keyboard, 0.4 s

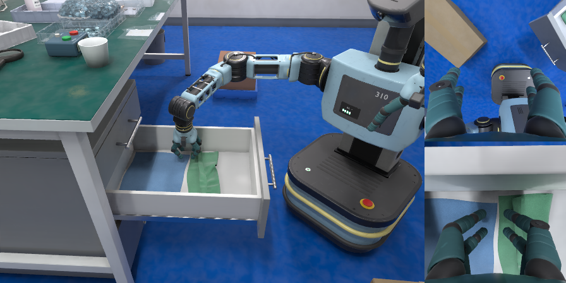R -97 707 870, 1 98 19, 100 0 -5, 28, tips 19 -22 131, 19 22 131, -19 22 131, -19 -22 131. L 403 360 494, 0 100 0, -67 0 74, 112, tips 19 66 131, 19 -66 131, -19 -66 131, -19 66 131. Camera 1059, 0 60 80, 100 0 0

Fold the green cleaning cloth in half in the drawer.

R> d5 r33 s17 k4 x1
